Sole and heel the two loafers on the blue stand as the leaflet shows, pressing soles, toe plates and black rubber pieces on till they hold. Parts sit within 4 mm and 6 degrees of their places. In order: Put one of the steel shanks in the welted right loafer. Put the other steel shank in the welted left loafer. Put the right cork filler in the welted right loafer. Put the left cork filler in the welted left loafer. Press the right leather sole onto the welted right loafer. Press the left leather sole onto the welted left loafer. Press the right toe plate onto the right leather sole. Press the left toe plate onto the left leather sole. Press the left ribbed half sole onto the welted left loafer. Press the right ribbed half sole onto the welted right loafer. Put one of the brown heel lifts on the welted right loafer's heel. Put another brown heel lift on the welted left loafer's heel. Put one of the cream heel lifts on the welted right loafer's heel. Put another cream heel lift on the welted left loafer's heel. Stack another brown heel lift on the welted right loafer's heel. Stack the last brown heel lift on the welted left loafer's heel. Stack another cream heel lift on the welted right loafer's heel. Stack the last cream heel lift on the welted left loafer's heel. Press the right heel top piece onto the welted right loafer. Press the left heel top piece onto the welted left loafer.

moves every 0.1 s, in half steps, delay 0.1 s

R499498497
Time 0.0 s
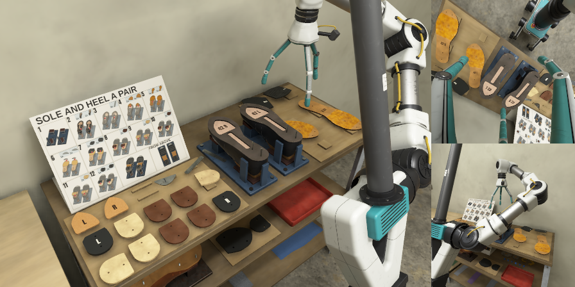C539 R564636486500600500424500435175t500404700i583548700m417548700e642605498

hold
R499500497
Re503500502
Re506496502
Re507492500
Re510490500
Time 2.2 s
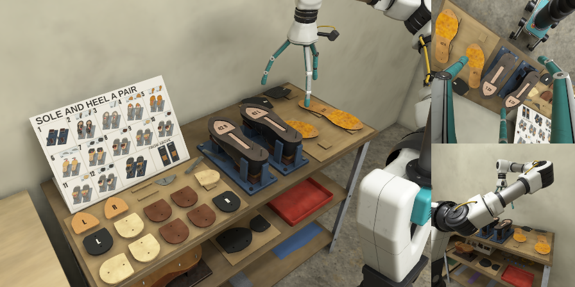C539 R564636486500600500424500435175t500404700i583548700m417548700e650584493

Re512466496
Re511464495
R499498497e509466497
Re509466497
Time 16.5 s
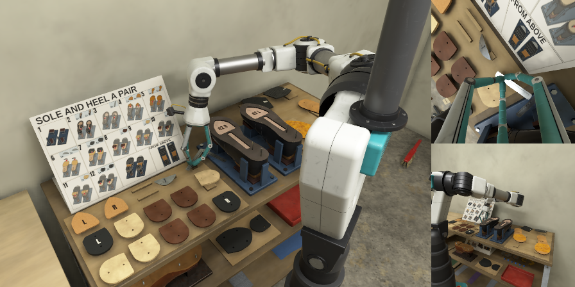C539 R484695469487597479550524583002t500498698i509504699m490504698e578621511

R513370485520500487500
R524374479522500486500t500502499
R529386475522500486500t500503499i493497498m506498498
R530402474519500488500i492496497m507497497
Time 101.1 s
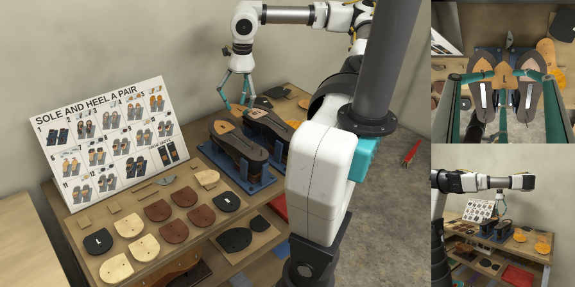C539 R525665503498600502599501513049t500471698i527516699m473516699e615592501

R565522548
R546522533
R525514519
R512508509
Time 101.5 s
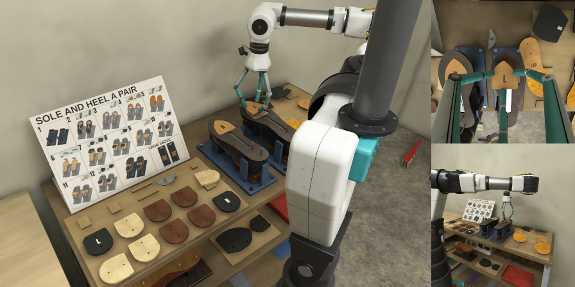C539 R538669513499600502599501513049t500471698i527516699m473516699e626595496

R504500502503500500500
hold
hold
R499498496
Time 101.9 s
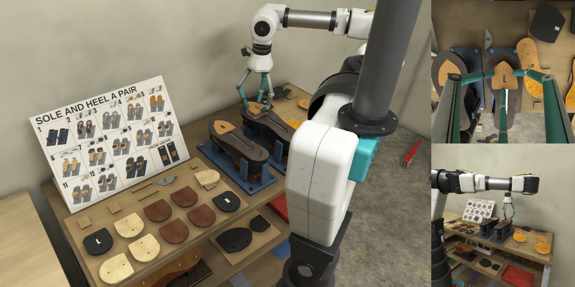C539 R539671515499600503599501513049t500471698i527516699m473516699e628595496

hold
hold
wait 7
R499498496499500498500
R499502496495500497500
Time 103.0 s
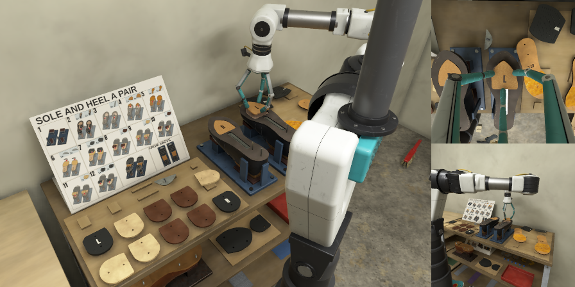C539 R539671514499600503599501513049t500471698i527516699m473516699e627595496

R499506496493498495500
R500508497
R502510496
R502508496
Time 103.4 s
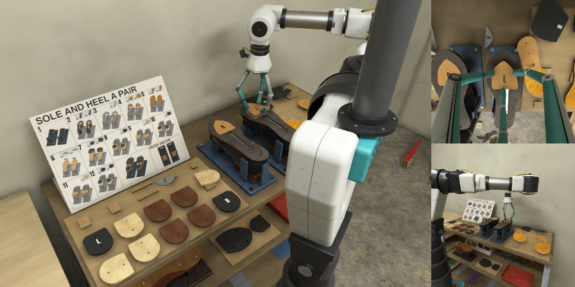C539 R539672514501600500599499513049t500471698i527516699m473516699e626595497

R500508497
R500508497
R500508497
hold
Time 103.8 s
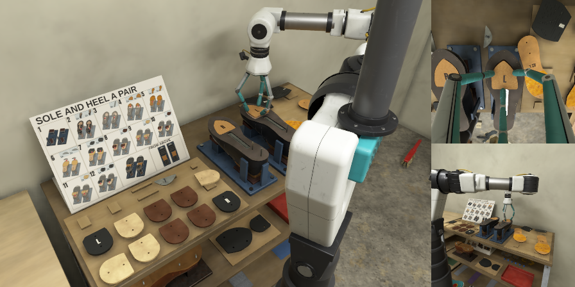C539 R539674514501600500599499513049t500471698i527516699m473516699e626595497

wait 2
Rt500509498i485491496m515492496
R500496497t500501500i494496498m506497498
Rt500493501i504502500m496502500
Rt500490501i507504500m493504500
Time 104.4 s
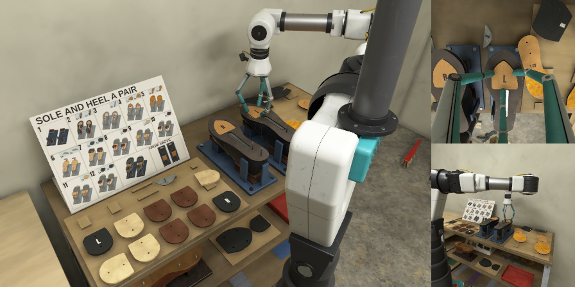C539 R539675514501600500599499513049t500471698i527516699m473515699e626595497

Rt500490501i508506501m491506501
Rt500495500i505503500m495503500
Rt500499500i501501500m499501500
hold
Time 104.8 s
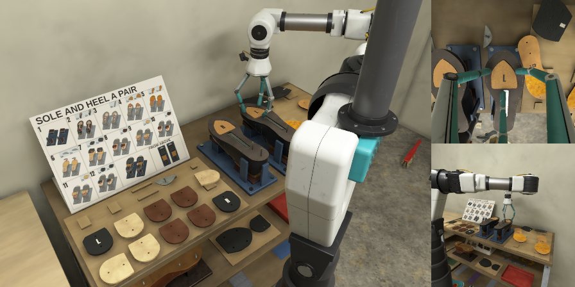C539 R539675514501600500599499513067t500460699i535520699m465520699e626595497

hold
R500496497
R500494497
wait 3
R495484494t500503500i498498500m502499500
R489472489500498500500t500508500i493496500m507496500
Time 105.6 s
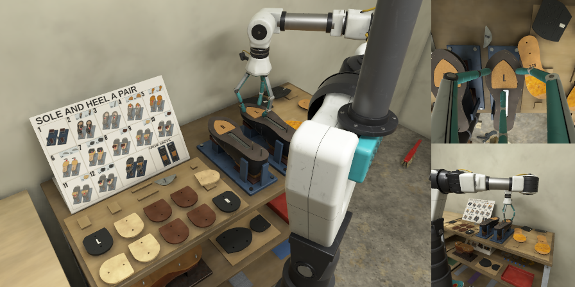C539 R539674514501600500599499513067t500460699i535520699m465520699e626595497

R477474480501486502500t500512500i490494500m510494500
R466484473501476502500t500512500i490494500m510494500
R459496471498470501500t500512500i490494500m510494500
R461504472498470501500t500512500i490494500m510494500
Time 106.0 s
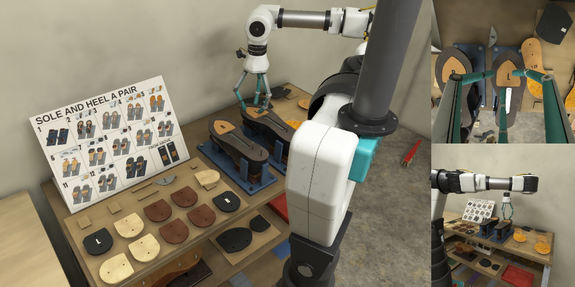C539 R536671512500600501598499520044t500472699i525515699m475514699e623595498

R470510478t500512500i490494500m510494500
R481514482500490500500t500510500i490494500m510494500
Rt500503499i495497499m505497499
R495506494t500501500i499499500m501500500
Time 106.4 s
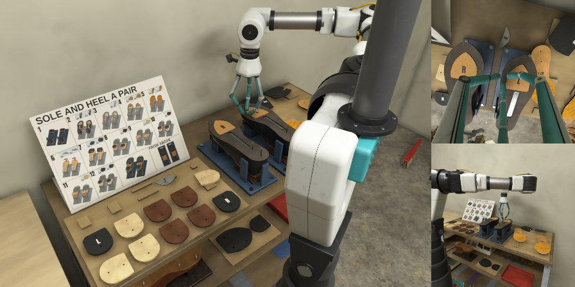C539 R530673508500600500594500533012t500489699i511506700m489506699e618594500

Rt500501500i498499500m502499500
Rt500507498i492496497m508495497
Rt500501500i499499500m501499500
R500496497t500502499i497499499m502499499
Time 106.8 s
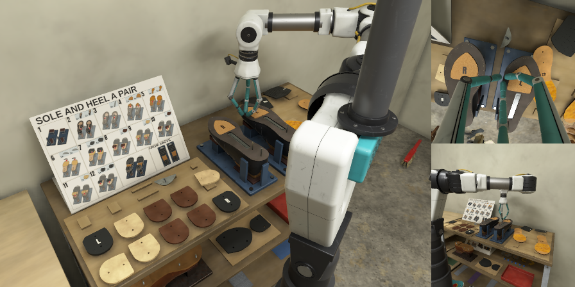C539 R529674508500600500594500533005t500491699i508505699m492504699e618594500

Rt500505499i494496498m506497498
Rt500500501i499500500m501500500
R500498497t500497502i503502502m497502502
R500502497
R500504497
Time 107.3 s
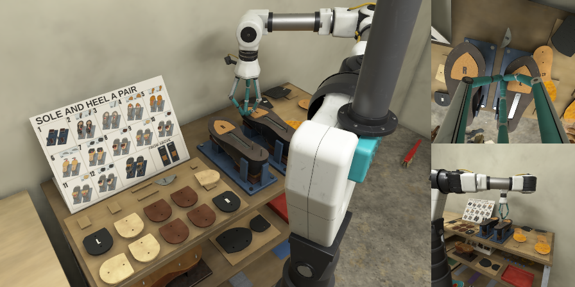C539 R529674508500600500594500533004t500491700i507504699m493504699e618594500

R500506497
R500506497
hold
R500502497
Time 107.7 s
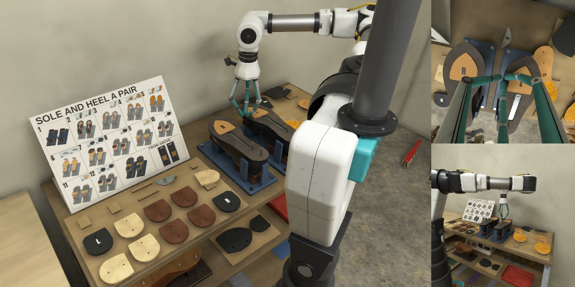C539 R529675508500600500594500533007t500491700i508505700m491505700e617594501

hold
hold
hold
Ri501500500
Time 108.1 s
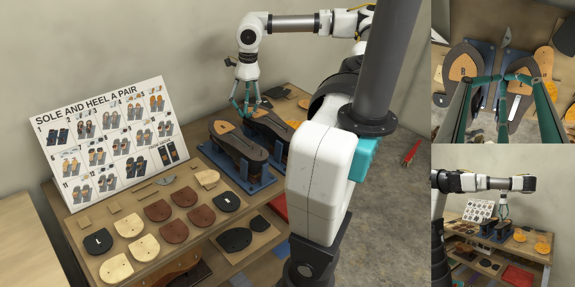C539 R529675508500600500594500533007t500491700i508505699m491505700e617594501

R502496496
hold
R504496499
R507496499
R510496503
R510496503
R508498501
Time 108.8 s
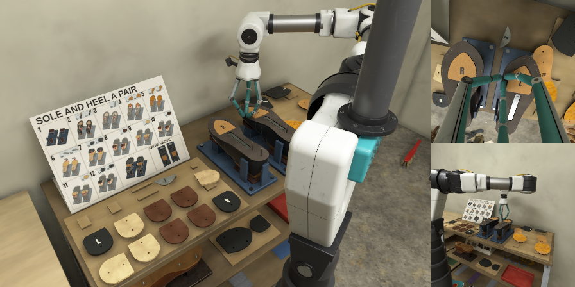C539 R530675508500600500594500533007t500491700i509505700m491505700e618595500

R504496499
R500494497
R498488494
R498486494
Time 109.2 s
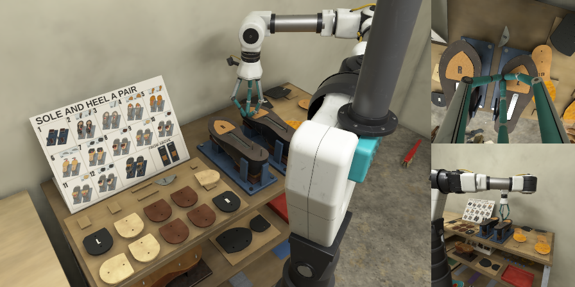C539 R531675509500600500594500533007t500491700i509505700m491505700e619595500

R499484496
R500484497
R500482497
R500482497
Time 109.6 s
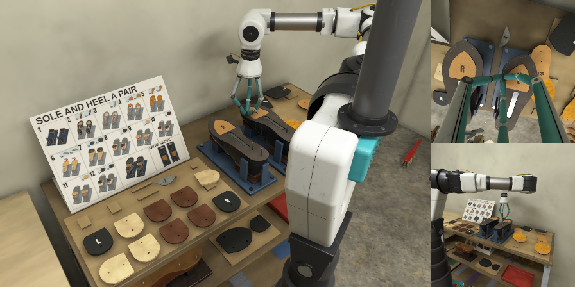C539 R531673508500600500594500533007t500491700i509505700m491505700e619594500

R500482497
R500486497
hold
hold
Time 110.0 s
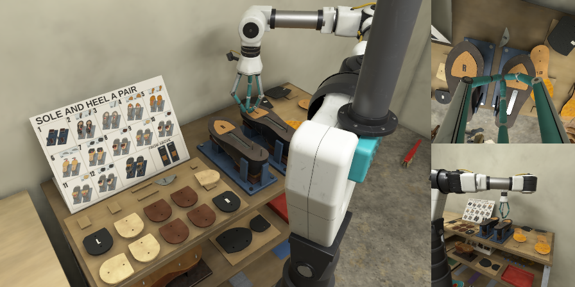C539 R531670508500600500594500533007t500491700i509505700m491505700e619594500

hold
Rt500496500i503502500m497502500
Rt500491500i507505500m492504500
Rt500490500i508505500m492505500
hold
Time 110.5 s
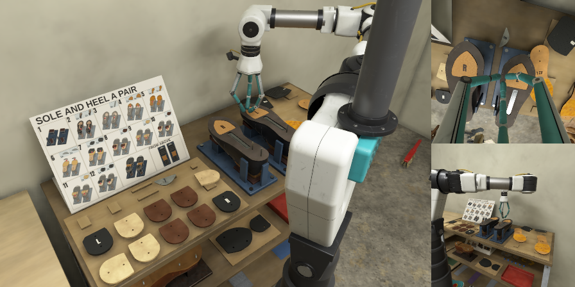C539 R531670508500600500594500533019t500484700i513508700m486508700e619594500

hold
hold
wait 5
R520496512500506500500t500495500i504502500m495502500
R542494531500512500500t500490500i509505500m491505500
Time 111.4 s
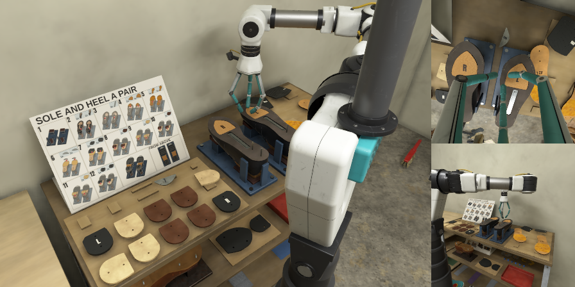C539 R531670508500600500594500533028t500479700i517510700m483510700e620594500

R570494554501524502500t500485500i513508500m487507500
R590494569501534502500t500484500i515509500m485508500
R604498581500544500500t500484500i515509500m485509500
R609500587500550500500t500485500i514508500m486508500
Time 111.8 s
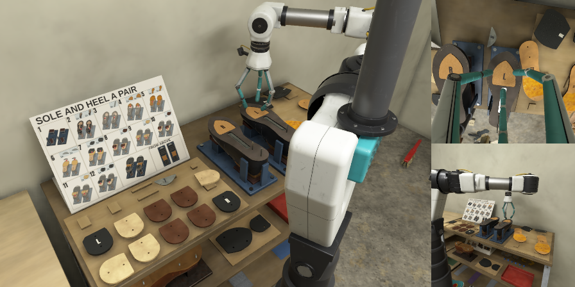C539 R543670518499600500598501518065t500461700i533519700m467519700e631595494

R612504588500556500500e556510461
R613504589502558499500
R612506588502560499500
R612506588502560499500
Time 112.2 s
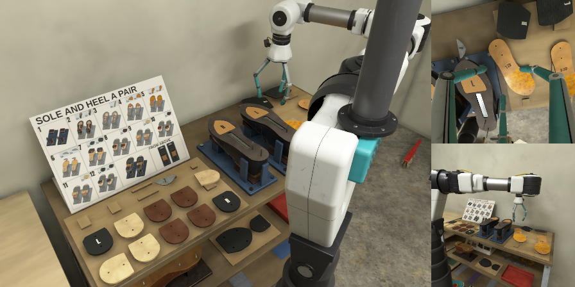C539 R560671532499600499599501489090t500449700i544526700m456525700e638596489

R612512588502560499500
R612514588502558499500
R611522586502554499500
R605530583502550499500
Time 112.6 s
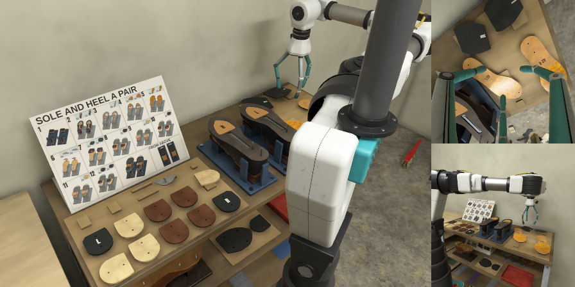C539 R582673550499600499587500451090t500448700i544526700m456525700e643596485

R595540573502542499500
R581546561502534499500
R559550546502522499500
R541548529503512498500
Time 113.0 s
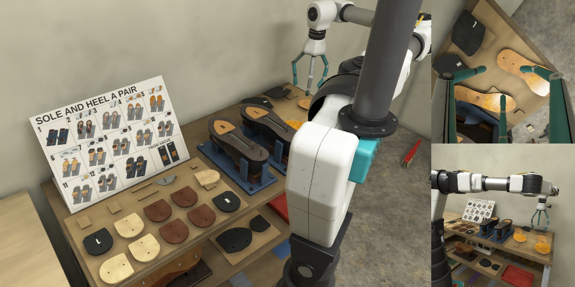C539 R598681563500600499573500431090t500448700i544526700m456525700e642596486

R522532516
R511516504
hold
R499498496501500502500
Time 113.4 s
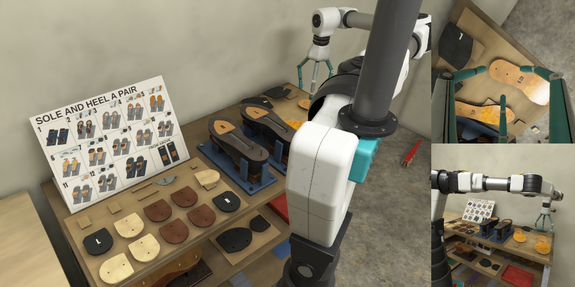C539 R602687567500600500570500429090t500448700i544526700m456525700e641596487

hold
hold
hold
R499518496500498500500t500496500i504502500m496503500
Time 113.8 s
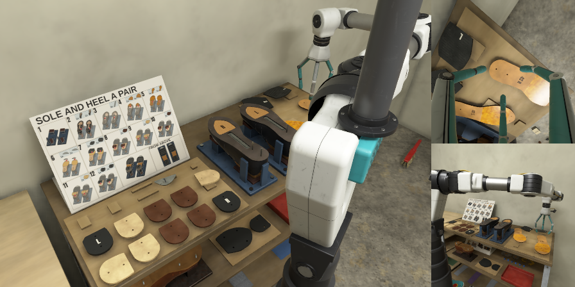C539 R602687567500600500570500429090t500448700i544526700m456525700e641596487

R499538496500496500500
R498556497500494500500m497502500
R496558498500494500500
R498550497
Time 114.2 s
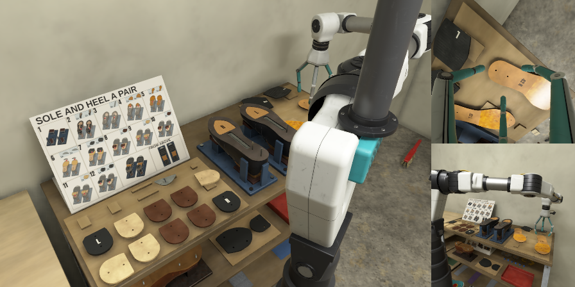C539 R601692567500600500572500430098t500445700i548528700m452528700e640596488

R499538496
R501522494
R501510494
hold
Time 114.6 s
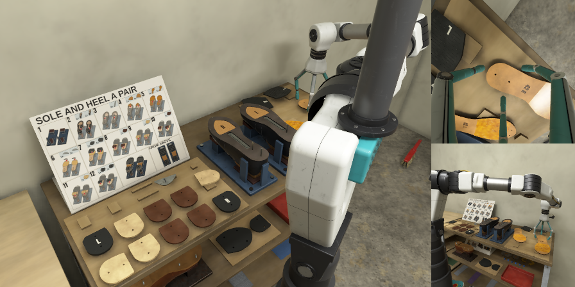C539 R601701567500600500573500431098t500445700i548528700m452528700e637597489

R499498496
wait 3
R499498496
R498502497
R498504497
